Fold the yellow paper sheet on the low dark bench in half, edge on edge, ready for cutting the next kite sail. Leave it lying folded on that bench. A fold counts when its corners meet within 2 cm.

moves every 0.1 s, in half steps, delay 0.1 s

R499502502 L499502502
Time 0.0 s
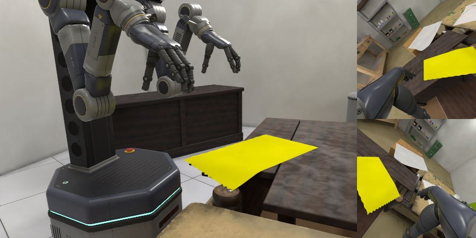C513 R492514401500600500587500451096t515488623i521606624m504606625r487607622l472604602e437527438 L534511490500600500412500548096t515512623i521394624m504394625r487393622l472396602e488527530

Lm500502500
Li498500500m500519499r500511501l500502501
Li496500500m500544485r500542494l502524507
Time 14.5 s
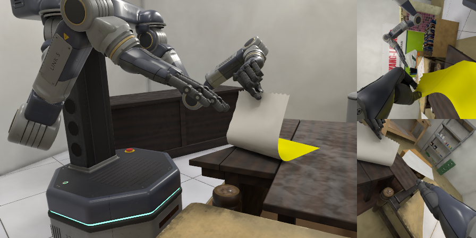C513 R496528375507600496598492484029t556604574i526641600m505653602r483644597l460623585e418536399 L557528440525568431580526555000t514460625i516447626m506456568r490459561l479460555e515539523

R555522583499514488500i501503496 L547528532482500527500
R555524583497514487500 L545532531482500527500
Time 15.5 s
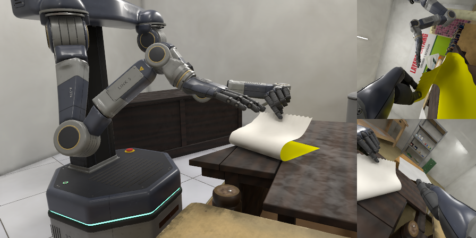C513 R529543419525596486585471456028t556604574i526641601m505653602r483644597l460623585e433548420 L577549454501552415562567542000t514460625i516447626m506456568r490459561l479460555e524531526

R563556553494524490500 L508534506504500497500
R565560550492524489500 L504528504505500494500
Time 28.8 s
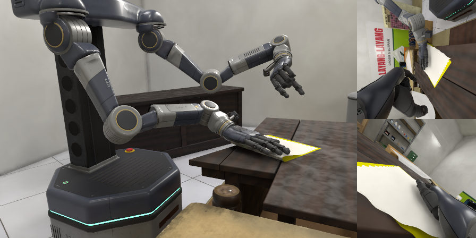C513 R556580439529590468561456434028t556604574i526641601m505653602r483644597l460623585e457543431 L594533476540571442582500557047t515496625i515411626m506456574r490460566l479461560e531525535

R500504500i500499500
Ri500503496
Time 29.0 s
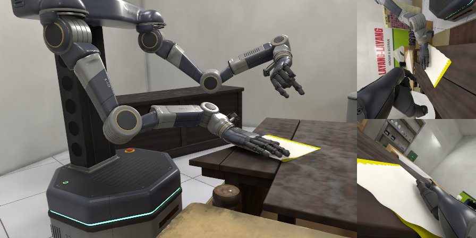C513 R556581439530590468561456434028t556604574i526640601m505653602r483644597l460623585e457543431 L594533476540571442582500557047t515496625i515411626m506456574r490460566l479461560e531525535

hold
hold
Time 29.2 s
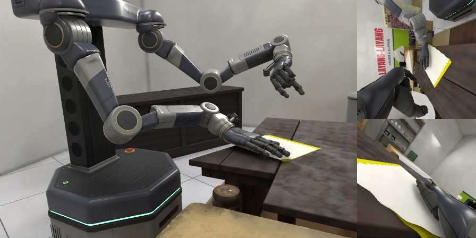C513 R556581439530590468561456434028t556604574i526640601m505653602r483644597l460623585e457543431 L594533476540571442582500557047t515496625i515411626m506456574r490460566l479461560e531525535

hold
hold
R498506499
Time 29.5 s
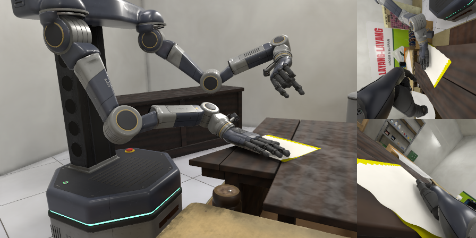C513 R556581439530590468561456434028t556604574i526641601m505653602r483644597l460623585e457543431 L594533476540571442582500557047t515496625i515411626m506456574r490460566l479461560e531525535

R498512499i500499500
R499514502i501503496
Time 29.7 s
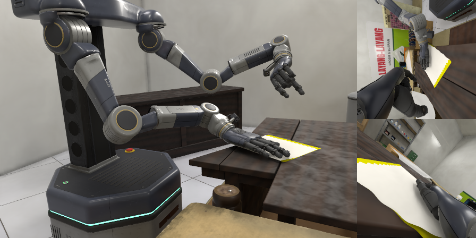C513 R556582439530590468561456434028t556604574i526641601m505653602r483644597l460623585e457543431 L594533476540571442582500557047t515496625i515411626m506456574r490460566l479461560e531525535

R499512502i500499500
R498512499i502503496
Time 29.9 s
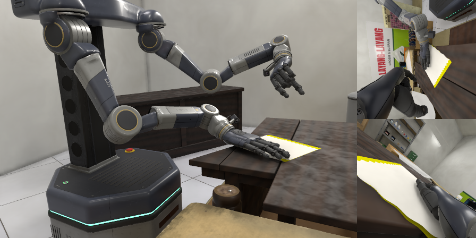C513 R556583439530590467561456434029t556604574i526642599m505653602r483645597l460623585e457543432 L594533476540571442582500557047t515496625i515411626m506456574r490460566l479461560e531525535

Ri501500499
Ri502500498
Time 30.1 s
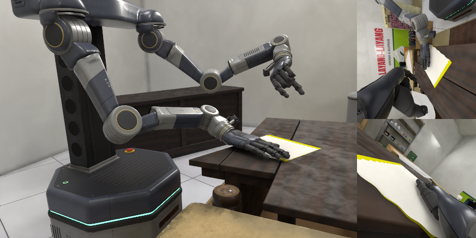C513 R556583439530589467561455435029t556604574i526643598m505653602r483645597l460623585e457543432 L594533476540571442582500557047t515496625i515411626m506456574r490460566l479461560e531525535

Ri502500498r499500501
R498504499i502501497
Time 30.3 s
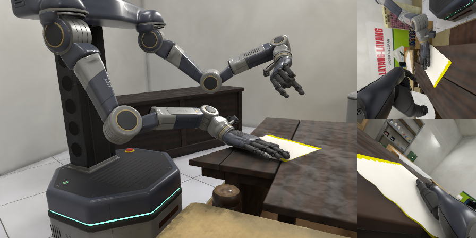C513 R556583439531589467561455435029t556604574i526643598m505653602r483646596l460623585e457543432 L594533476540571442582500557047t515496625i515411626m506456574r490460566l479461560e531525535

R498490499i502501496
R498472499i502501495
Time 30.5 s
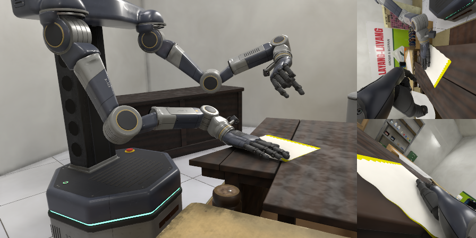C513 R556582439530590467561456435030t556604574i527643598m505653602r482645597l460623585e457543432 L594533476540571442582500557047t515496625i515411626m506456574r490460566l479461560e531525535

R495460497502498501500i501502496
R489456495i499500501e493498483
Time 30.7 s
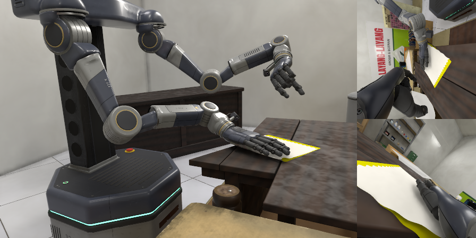C513 R556577439530590468562456435030t556604574i528644594m505653602r482645598l460623585e456543431 L594533476540571442582500557047t515496625i515411626m506456574r490460566l479461560e531525535

R478454491503494504500e484502479
R469450487504490504500
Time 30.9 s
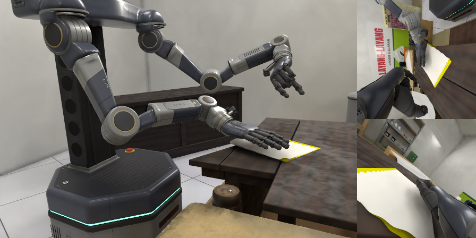C513 R553572438530590469564457436030t556604574i527644596m505653602r482645598l460623585e454543428 L594533476540571442582500557047t515496625i515411626m506456574r490460566l479461560e531525535

R457448483504488504500i500500501
R452444481504486506500
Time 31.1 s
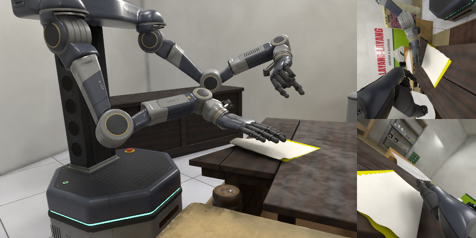C513 R549566436529592473567460438030t556604574i527643597m505653602r482645598l460623585e449545426 L594533476540571442582500557047t515496625i515411626m506456574r490460566l479461560e531525535

R446442478505484507500
R444440474505484507500i500500499
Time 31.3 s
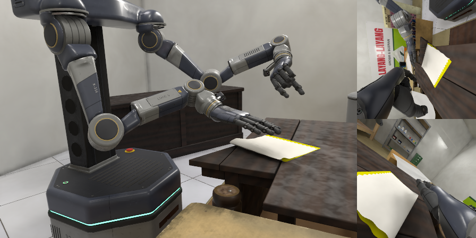C513 R543559434528593476572463441030t556604574i527644597m505653602r482645598l460623585e443547425 L594533476540571442582500557047t515496625i515411626m506456574r490460566l479461560e531525535

R444440474505484509500i500501498e465506485
R444440477506482510500i500500499e475502483
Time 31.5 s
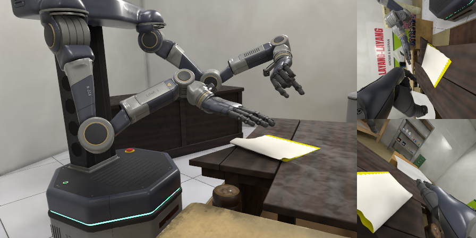C513 R535551430527595481578467447030t556604574i527644596m505653602r482645598l460623585e438548424 L594533476540571442582500557047t515496625i515411626m506456574r490460566l479461560e531525535

R443440476507482508500e479500483
R446444478505484507500i500499501e486496482
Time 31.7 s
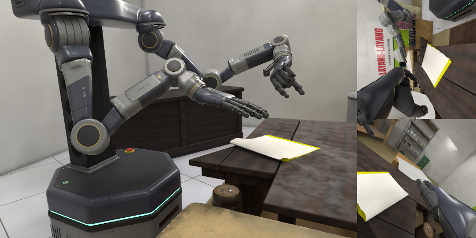C513 R530546428526595484582470450030t556604574i527644596m505653602r482645598l460623585e435549422 L594533475540571442582500557047t515496625i515411626m506456574r490460566l479461560e531525535

R469468487
R489492495501498503500
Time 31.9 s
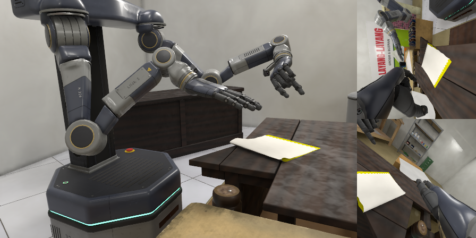C513 R526541427525596486584472453030t556604574i527643596m505653602r482645598l460623585e434548421 L594532475540571442582500557047t515496625i515411626m506456574r490460566l479461560e531525535

hold
hold
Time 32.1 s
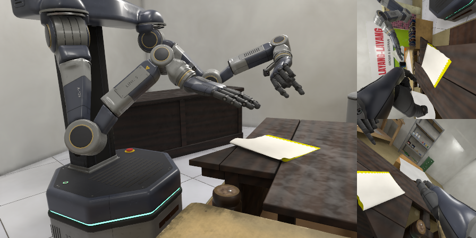C513 R526541427524596487584473453030t556604574i527643596m505653602r482645598l460623585e435548421 L594533475540571442582500557047t515496625i515411626m506456574r490460566l479461560e531525535

R499502502
hold
